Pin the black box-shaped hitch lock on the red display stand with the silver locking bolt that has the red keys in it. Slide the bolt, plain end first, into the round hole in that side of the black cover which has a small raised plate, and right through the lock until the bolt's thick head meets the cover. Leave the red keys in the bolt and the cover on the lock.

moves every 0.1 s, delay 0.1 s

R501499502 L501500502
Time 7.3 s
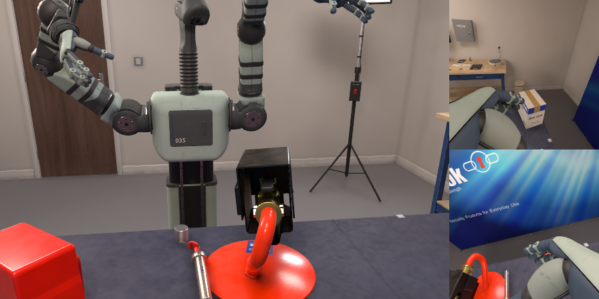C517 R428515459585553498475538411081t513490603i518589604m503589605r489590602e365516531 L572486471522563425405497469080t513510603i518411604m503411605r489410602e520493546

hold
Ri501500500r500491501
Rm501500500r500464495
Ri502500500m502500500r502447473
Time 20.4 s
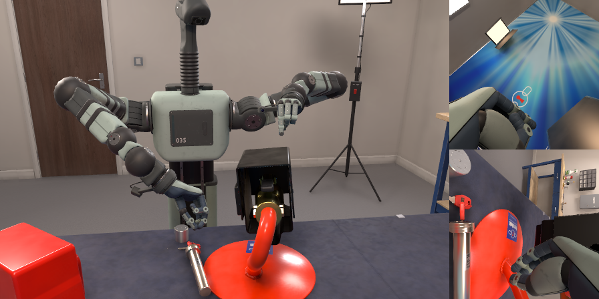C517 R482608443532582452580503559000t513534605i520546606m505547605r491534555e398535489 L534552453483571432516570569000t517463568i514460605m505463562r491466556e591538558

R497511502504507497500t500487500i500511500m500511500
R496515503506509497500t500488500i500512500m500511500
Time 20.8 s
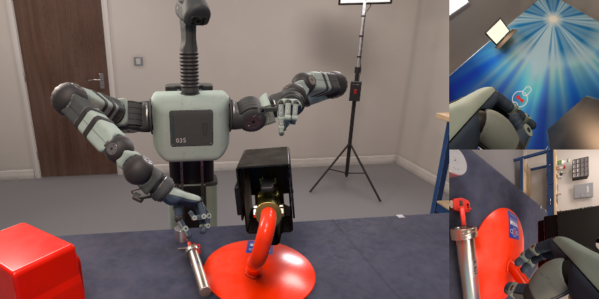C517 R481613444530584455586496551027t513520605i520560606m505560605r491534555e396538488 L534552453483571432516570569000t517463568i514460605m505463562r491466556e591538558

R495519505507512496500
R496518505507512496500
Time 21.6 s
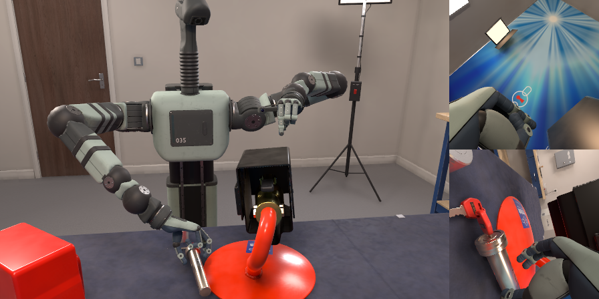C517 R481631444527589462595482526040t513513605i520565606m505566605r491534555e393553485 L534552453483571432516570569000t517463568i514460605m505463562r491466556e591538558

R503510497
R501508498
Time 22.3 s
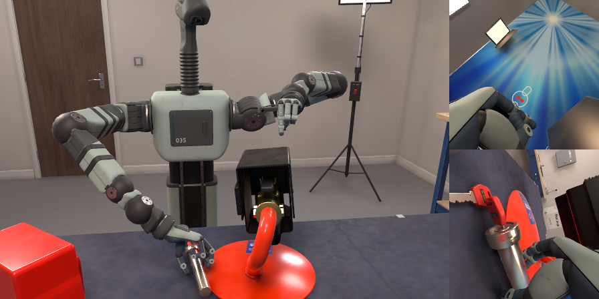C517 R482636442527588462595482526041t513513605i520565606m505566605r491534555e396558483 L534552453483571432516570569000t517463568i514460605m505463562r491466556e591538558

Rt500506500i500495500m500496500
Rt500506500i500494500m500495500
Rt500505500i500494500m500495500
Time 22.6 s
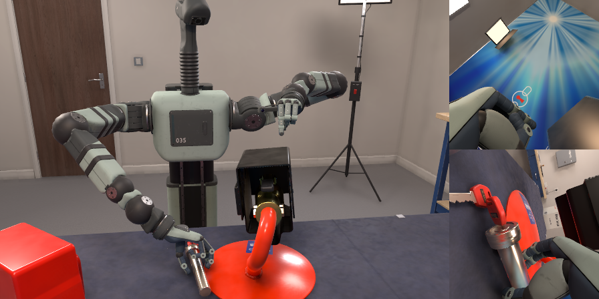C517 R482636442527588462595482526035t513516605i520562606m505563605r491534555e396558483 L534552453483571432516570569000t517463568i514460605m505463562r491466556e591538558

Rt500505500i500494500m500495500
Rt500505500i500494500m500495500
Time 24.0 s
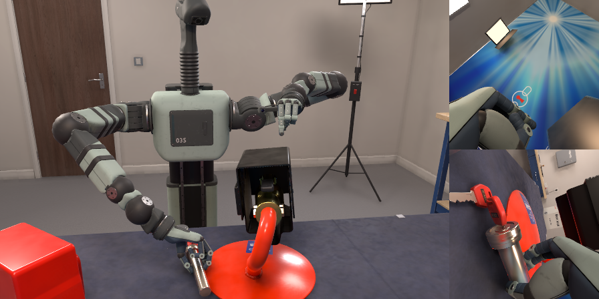C517 R482636442527588462595482526020t513523604i520554605m505557605r491534550e396558483 L534552453483571432516570569000t517463568i514460605m505463562r491466556e591538558

Rr500501498
hold
R499497501
Rt501519494r500501499
hold
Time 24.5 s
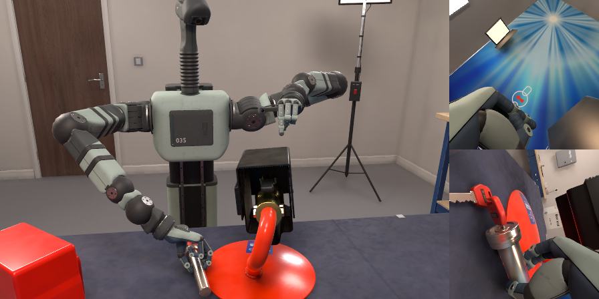C517 R482636442527589462595482526020t513523604i520554605m505556605r491535548e396558483 L534552453483571432516570569000t517463568i514460605m505463562r491466556e591538558

hold
R499492501
R499485501499499500500
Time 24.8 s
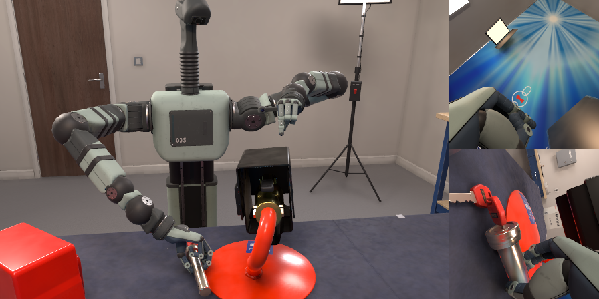C517 R482636442527589462595482526020t513523604i520554605m505556605r491535548e396558483 L534552453483571432516570569000t517463568i514460605m505463562r491466556e591538558

R499476502498498500500
R499468504498496501500
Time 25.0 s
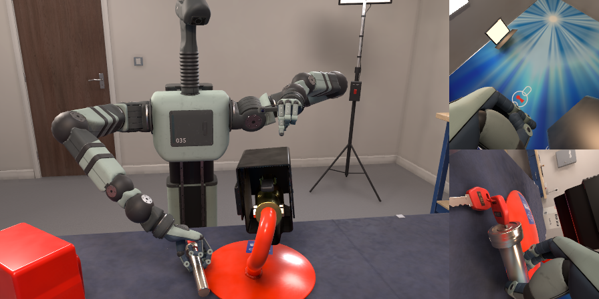C517 R482634442527588462595482527020t514523605i520554605m505556605r491535548e396556484 L534552453483571432516570569000t517463568i514460605m505463562r491466556e591538558

R498462505496493502500
R498461507494489503500
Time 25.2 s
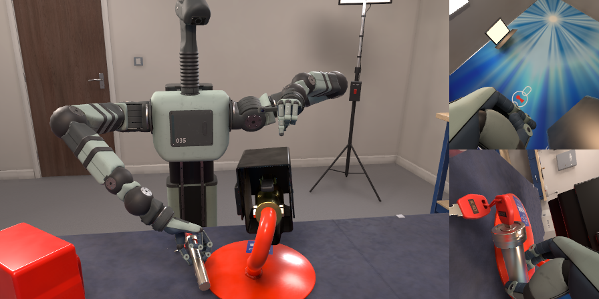C517 R482628442528588462594483529020t514523605i520554605m505556605r491535548e395552484 L534552453483571432516570569000t517463568i514460605m505463562r491466556e591538558

R497467509493487504500
R496474510492485504500
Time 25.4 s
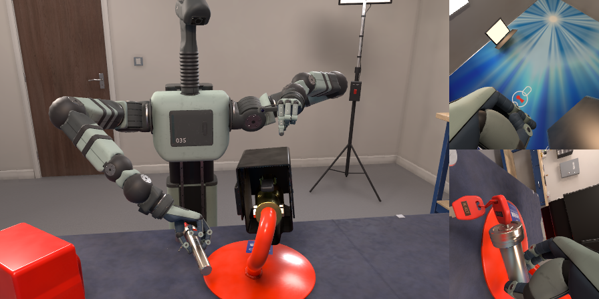C517 R482621443529587460592487537020t514523605i520554605m505556605r491535548e395546486 L534552453483571432516570569000t517463568i514460605m505463562r491466556e591538558

R496477510492485504500t499520493m500492497r500501499
R496477510492485505500e502483506
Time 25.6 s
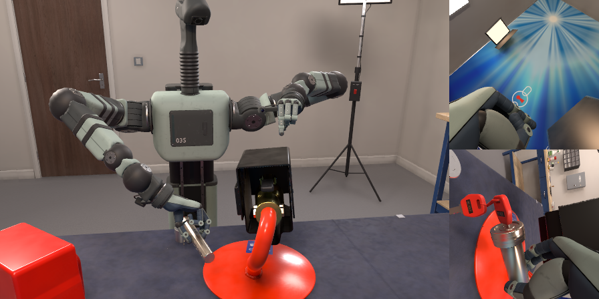C517 R481615445530586458588492547020t514523605i520554605m505556605r491535548e395541487 L534552453483571432516570569000t517463568i514460605m505463562r491466556e591538558

R496477511491484505500
R496477511491484504500
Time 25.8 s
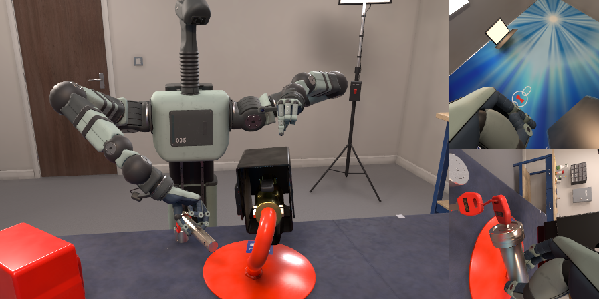C517 R481611447532584457582498557020t513523605i520554605m505556605r491536547e395537489 L534552453483571432516570569000t517463568i514460605m505463562r491466556e591538558

R496477511492485504500
R496477510492485505500
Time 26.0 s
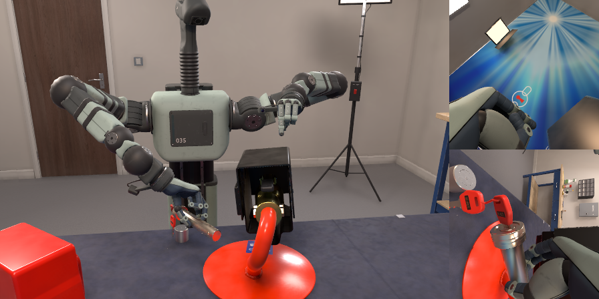C517 R480607449535582455575505566020t513523604i520554605m505556605r491536547e396533491 L534552453483571432516570569000t517463568i514460605m505463562r491466556e591538558

R496477510492485505500
R496477511492485504500
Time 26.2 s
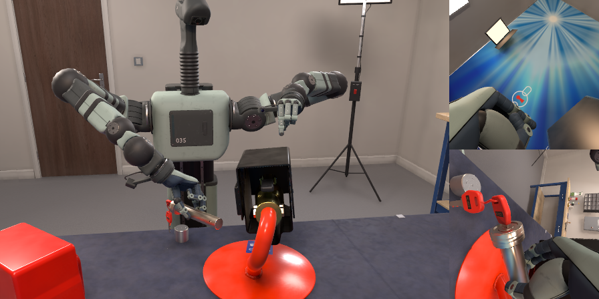C517 R480602451537581454567511574020t513523604i520554606m505557605r491536547e397529493 L534552453483571432516570569000t517463568i514460605m505463562r491466556e591538558

R496478511492485504500
R496477510491484505500
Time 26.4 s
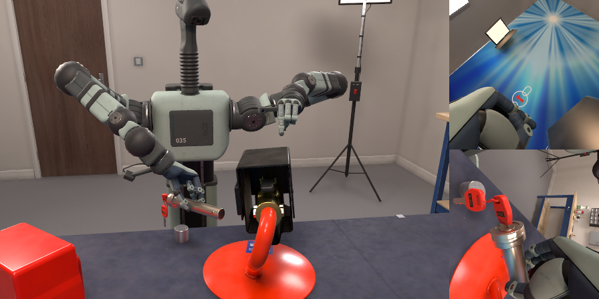C517 R479598452539579454557518580020t513523604i520554606m505557605r491536547e398524495 L534552453483571432516570569000t517463568i514460605m505463562r491466556e591538558

R496477510491484505500
R496477510492485504500 L499500502
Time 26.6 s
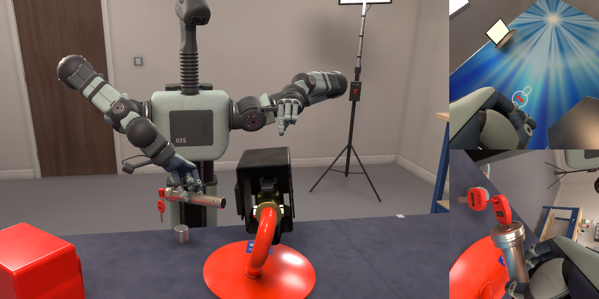C517 R478594454542578454547525585020t513523604i520554606m505557605r491536547e400520497 L534552453483571432516570569000t517463568i514460605m505463562r491466556e591538558

R497479510493486504500 L499504502
R498480508493488504500 L499510502e503509497
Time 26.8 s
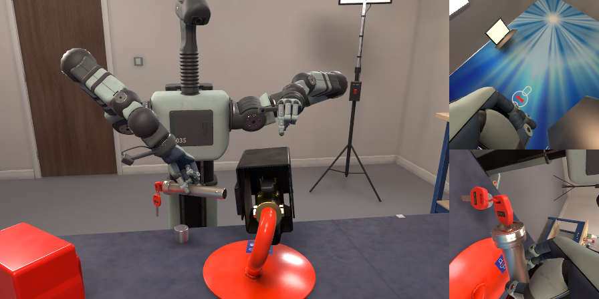C517 R478589456545577454536532588020t513523604i520555606m505557605r491536547e401516500 L534552453483571432516570569000t517463568i514460605m505463562r491466556e591538558

R502483506494490503500t499518494m500490496 L500514503e505515497
R506485505495492502500 L501516503
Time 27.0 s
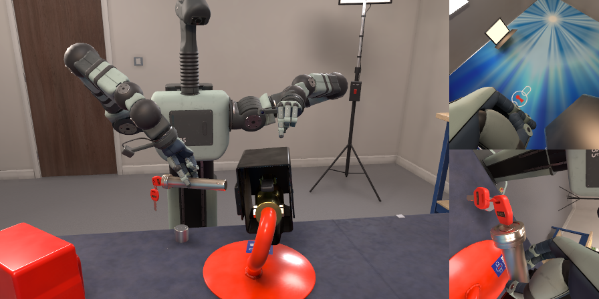C517 R478586458547576454527537589020t513524604i520555606m505557606r491536547e403513503 L534554453483571432516570569000t517463568i514460605m505463562r491466556e592540558

R509490503497495501500 L500515503
R509494501 L500512503
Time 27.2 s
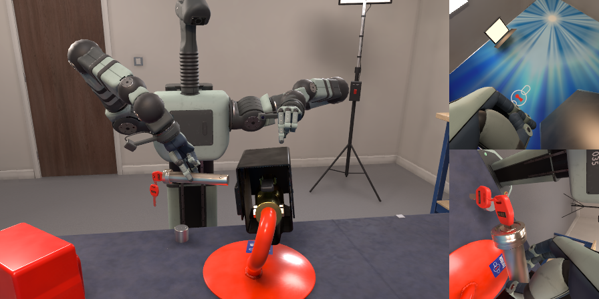C517 R479583458549575455521541589020t512524604i520555606m506557605r491536547e405511504 L534558453483571432516570569000t517463568i514460605m505463562r491466556e593543558

L499506502
R500497501500500500500
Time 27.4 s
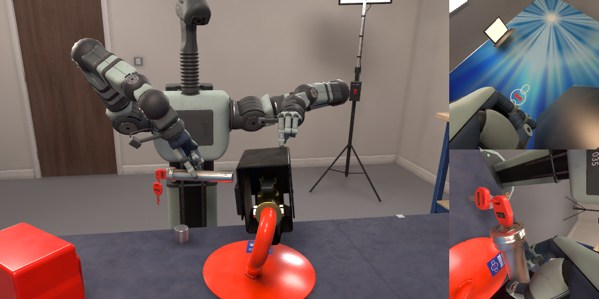C517 R482582458549574455519542589020t512524604i520555606m506557606r491536547e407511504 L534561454483571432516570569000t517463568i514460605m505463562r491466556e593545558

hold
hold
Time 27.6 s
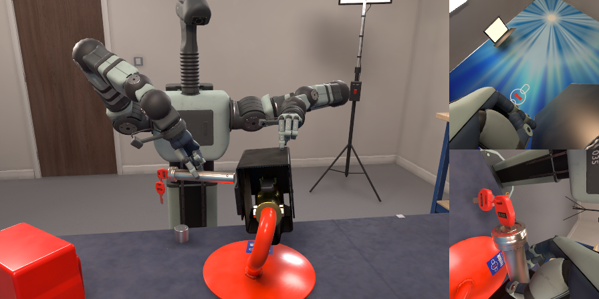C517 R482582458549575455519542589020t512524604i520555606m506557606r491536547e407511504 L534561454483571432516570569000t517463568i514460605m505463562r491466556e593545558

hold
hold
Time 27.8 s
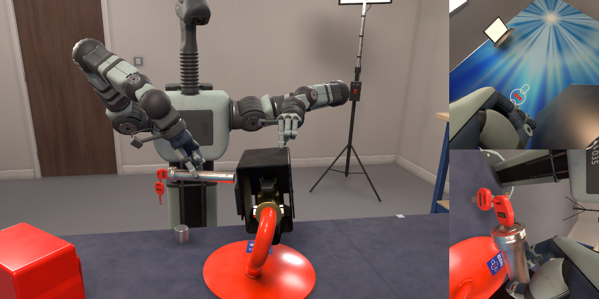C517 R482582458549575455519542589020t512524604i520555606m506557606r491536547e407511504 L534561454483571432516570569000t517463568i514460605m505463562r491466556e593545558

R498498502
R498499502 L499498502
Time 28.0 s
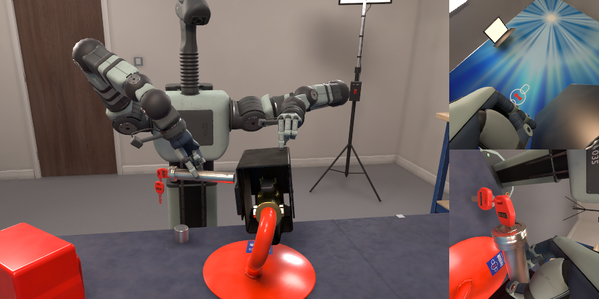C517 R482582458549575455519542589020t512524604i520555606m506558606r491536547e407511504 L534561454483571432516570569000t517463568i514460605m505463562r491466556e593545558

hold
hold
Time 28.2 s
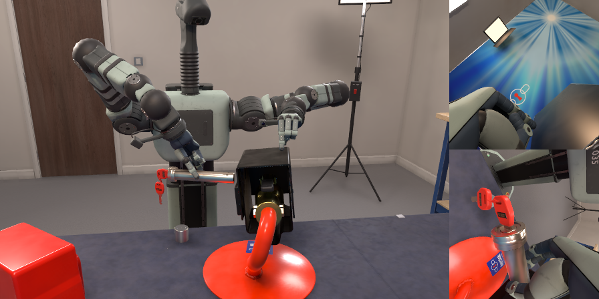C517 R482582458549575455519542589020t512524604i520555606m506557606r491536547e407511504 L534561454483571432516570569000t517463568i514460605m505463562r491466556e593545558

hold
R499497502
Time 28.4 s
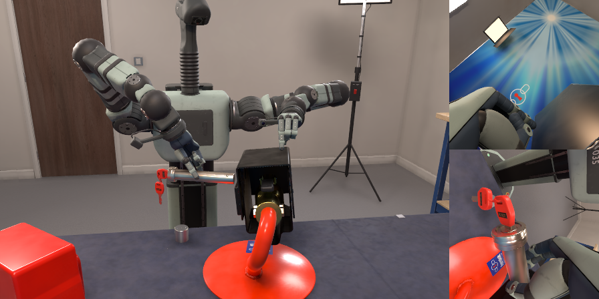C517 R482582458549575455519542589020t512524604i520555606m506558606r491536547e407511504 L534561454483571432516570569000t517463568i514460605m505463562r491466556e593545558

R500496502500499498500t501518494m499489496
hold
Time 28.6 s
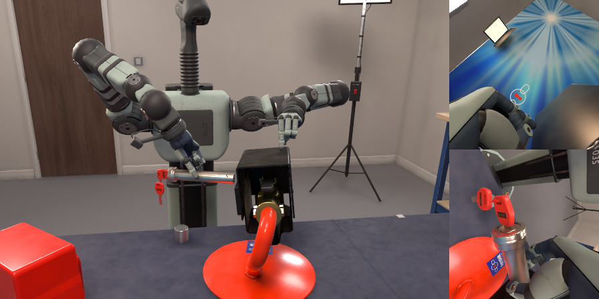C517 R482582458549575455519542589020t512524604i520555606m506557606r491536547e407511504 L534561454483571432516570569000t517463568i514460605m505463562r491466556e593545558

R500497502499499497500
R500497502499499497500
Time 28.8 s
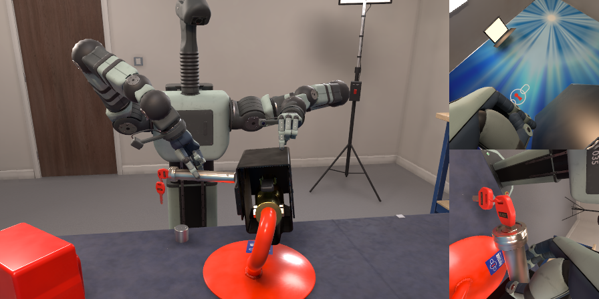C517 R483582458550574455519541589020t512524604i520555606m506557606r491536547e407511504 L534561454483571432516570569000t517463568i514460605m505463562r491466556e593545558

R500496502499499497500
R500496502
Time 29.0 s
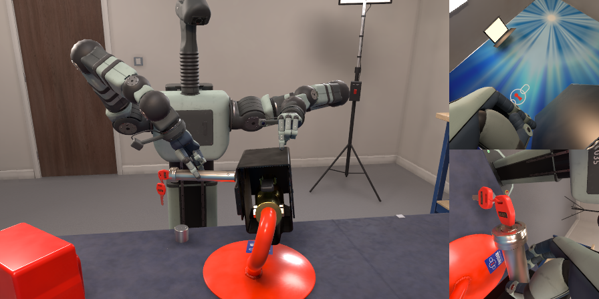C517 R483582458552573455519541589020t512524604i520555606m506557606r491536547e406512503 L534561454483571432516570569000t517463568i514460605m505463562r491466556e593545558

R500497502500499498500
R501497502500499497500
